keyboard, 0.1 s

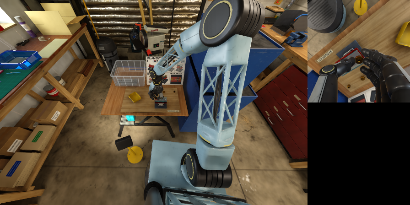R 24 739 576, 1 100 0, -77 1 64, 20, tips 0 -21 176, 30 14 177, 0 22 178, -30 16 177. Camera 870, 0 82 57, 100 0 0

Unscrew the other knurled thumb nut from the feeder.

> q11 x15 thumb 0 -2 0 index 0 1 1 middle 0 1 0 ring 0 1 0
